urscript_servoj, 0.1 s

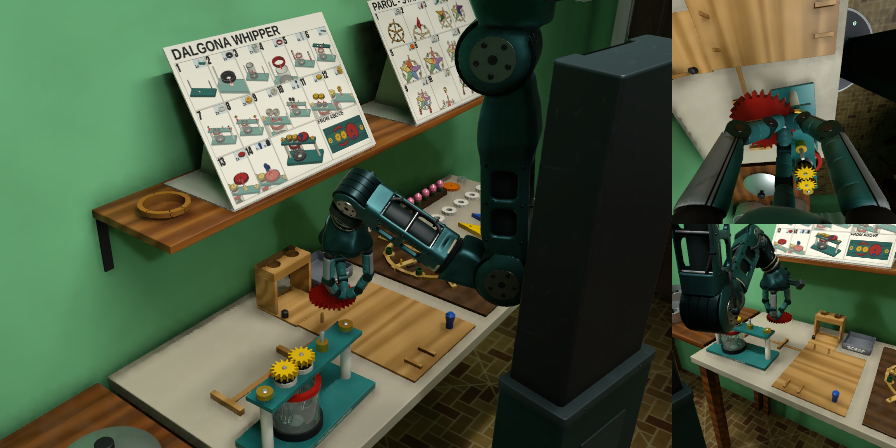R joints -30 -14 132 -32 -92 -134, 320 67 991, 1 -1 -100, -90 43 -1, 0, tips 0 -7 152, 8 4 152, -7 4 151. Torso joints 832. Base. Camera -525 797 1698, 68 -57 -45, -64 -77 0
servoj([-0.5183, -0.2380, 2.3059, -0.5658, -1.6079, -2.3355])
rq_move(255)
set_thumb([0.000, -0.007, 0.152])
set_index([0.008, 0.004, 0.152])
set_middle([-0.007, 0.004, 0.151])
set_torso([0.832])
set_base([0.000, 0.000, 0.0000])

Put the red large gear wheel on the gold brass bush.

servoj([-0.6173, -0.2346, 2.3317, -0.6140, -1.6840, -2.2734])
rq_move(242)
set_thumb([0.000, 0.009, 0.143])
set_index([-0.012, -0.007, 0.138])
set_middle([0.012, -0.007, 0.137])
set_base([0.000, 0.000, 0.0001])
